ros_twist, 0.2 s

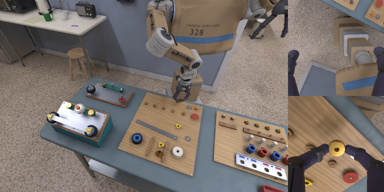R 278 -145 941, 0 0 -100, -21 98 0, 24, tips 0 -19 145, 0 21 146. L 282 202 1341, 0 0 -100, 0 -100 0, 126, tips 0 75 146, 0 -74 147. Base. Camera 915 -449 1653, -70 8 -71, 11 99 0

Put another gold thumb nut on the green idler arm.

right_twist: {linear: {x: -0.018, y: -0.043, z: 0.055}, angular: {x: 0.01, y: 0.00, z: 0.22}}
right_gripper: {position: 0.009}
right_thumb: {thumb_x: 0.000, thumb_y: 0.000, thumb_z: 0.000}
right_index: {index_x: 0.000, index_y: 0.000, index_z: 0.000}
left_twist: {linear: {x: 0.000, y: 0.000, z: 0.000}, angular: {x: 0.00, y: 0.00, z: 0.00}}
left_gripper: {position: 0.126}
left_thumb: {thumb_x: 0.000, thumb_y: 0.000, thumb_z: 0.000}
left_index: {index_x: 0.000, index_y: 0.000, index_z: 0.000}
cmd_vel: {linear: {x: 0.000, y: 0.000}, angular: {z: 0.00}}
